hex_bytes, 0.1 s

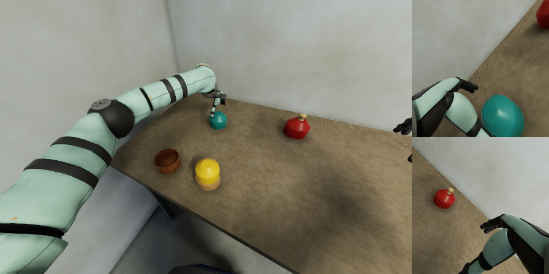R 423 234 202, -1 100 0, 56 0 83, 81, tips 13 -10 103, 18 89 104, 3 89 105. L 40 351 532, 0 100 0, -49 0 -87, 81, tips 13 19 99, 17 -97 101, 3 -99 100. Base. Head 12 32. Camera 435, -3 70 71, 100 5 0

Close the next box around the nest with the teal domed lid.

8008008008008008000008008008008008008008008008007FD7F885C8008008000008007DF80D7FF83A81D7FF813807800800800800800
